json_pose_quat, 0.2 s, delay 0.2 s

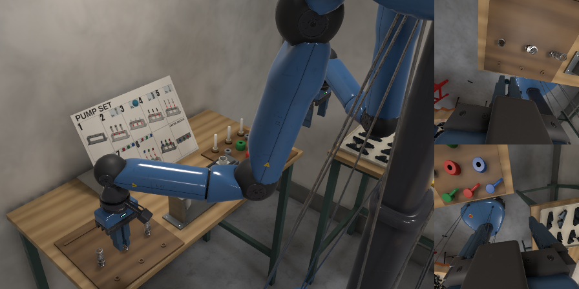R 300 -349 982, 0 0 -100, 0 -100 0, 94. L 384 447 924, 0 0 -100, 0 -100 0, 11. Base. Camera -261 859 1710, 53 -64 -55, -76 -65 2
{"right": {"position": [0.300, -0.349, 0.982], "rotation": [0.000, 1.000, 0.000, 0.000], "gripper": 0.094}, "left": {"position": [0.384, 0.447, 0.924], "rotation": [0.001, -1.000, 0.002, 0.000], "gripper": 0.011}, "base": [0.000, 0.000, 0.000]}

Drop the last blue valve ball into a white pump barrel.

{"right": {"position": [0.300, -0.350, 0.982]}, "left": {"position": [0.394, 0.369, 0.936], "rotation": [-0.001, -1.000, 0.002, 0.002], "gripper": 0.008}}
